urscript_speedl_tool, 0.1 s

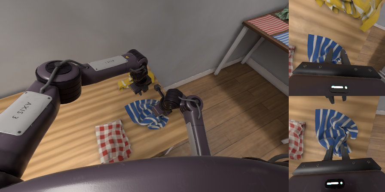R 68 659 321, -23 95 20, 79 6 61, 24. L -13 660 449, 7 99 15, 79 -14 60, 24. Base. Head -6 57. Camera 1592, 0 84 54, 100 0 0

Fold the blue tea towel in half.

speedl(in_tool([-0.002, -0.004, -0.005, 0.00, 0.00, 0.00]), a=5) # right
rq_move(199) # right
speedl(in_tool([-0.003, -0.002, -0.004, 0.00, 0.00, 0.00]), a=5) # left
rq_move(198) # left
set_base([0.038, -0.056, 0.05])
set_head([0.00, 0.00])
